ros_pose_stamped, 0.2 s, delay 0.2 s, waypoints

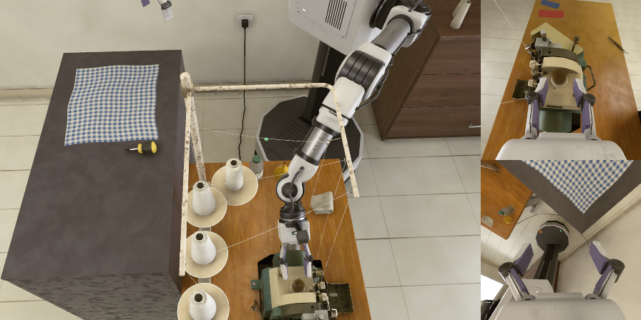R 584 -276 469, 0 9 -100, -5 -99 -9, 96. L 814 451 204, 52 59 -62, 75 -66 0, 46. Camera 1110 535 1196, -38 -36 -85, -68 73 0
right_pose: {position: {x: 0.5843, y: -0.2763, z: 0.4686}, orientation: {x: -0.999, y: 0.024, z: 0.002, w: 0.044}}
right_gripper: {position: 0.0960}
left_pose: {position: {x: 0.8136, y: 0.4513, z: 0.2037}, orientation: {x: -0.820, y: -0.368, z: -0.399, w: 0.180}}
left_gripper: {position: 0.0455}

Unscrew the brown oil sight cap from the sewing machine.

right_pose: {position: {x: 0.5844, y: -0.2762, z: 0.4686}, orientation: {x: -0.999, y: 0.024, z: 0.000, w: 0.040}}
left_pose: {position: {x: 0.8142, y: 0.4532, z: 0.2026}, orientation: {x: -0.820, y: -0.368, z: -0.399, w: 0.180}}
left_gripper: {position: 0.0405}
